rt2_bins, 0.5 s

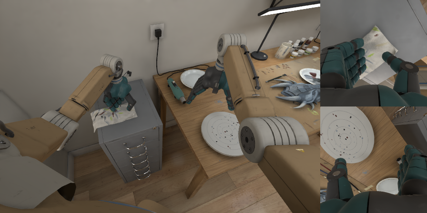R 638 24 165, 0 0 -100, 0 100 0, 156, tips 0 -96 181, 43 93 184, 14 93 184, -14 93 184, -43 93 184. L 518 459 46, 0 1 -100, 0 -100 -1, 49, tips 0 39 180, 43 -36 184, 14 -36 184, -14 -36 184, -43 -36 184. Camera 96 37 678, 60 27 -76, 42 -91 0

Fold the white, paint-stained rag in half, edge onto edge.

0 128 128 128 128 128 128 0 128 128 128 128 128 128 128 128 128 128 128 128 128 128 128 124 126 110 127 129 129 175 128 128 128 128 128 128 128 128 128 128 128 128 128 128 128
